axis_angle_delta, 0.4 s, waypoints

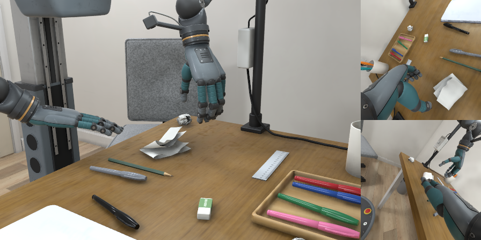R 223 -169 758, 15 21 -97, 56 79 26, 29, tips 55 104 74, 27 143 97, 4 152 103, -18 145 97, -40 123 85. L 425 0 852, -27 13 -95, -84 44 30, 73, tips 15 -3 124, 21 -91 125, 4 -91 125, -12 -91 121, -28 -91 109. Camera 869 -703 1085, -54 79 -30, 83 56 -2

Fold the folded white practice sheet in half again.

right position: 0.7 -0.7 0.0; rotation: -0.04 -0.18 0.98 2.8; gripper: 2.9; thumb: 0.1 0.0 0.1; index: 0.0 0.0 0.0; middle: 0.0 0.1 -0.1; ring: 0.0 0.0 0.0; little: 0.0 0.1 0.1
left position: 0.0 0.0 0.0; gripper: 7.3; thumb: 0.0 0.0 0.0; index: 0.0 0.0 0.0; middle: 0.0 0.0 0.0; ring: 0.0 0.0 0.0; little: 0.0 -0.1 -0.1
